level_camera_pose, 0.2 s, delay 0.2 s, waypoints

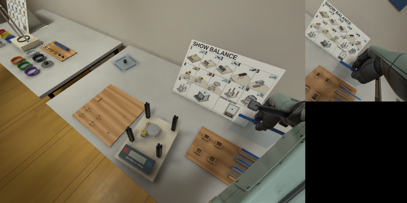R 329 416 221, 1 100 0, 58 -1 82, 0, tips 20 47 148, 31 64 150, 8 64 149, -14 52 67. Base. Camera 661, -2 79 61, 100 3 0
R582604305501600500558499582000t500500500i500500500m500500500r500500500 B500500500

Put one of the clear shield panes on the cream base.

R568602311500600500559500580000t501516494i498492497m499492496
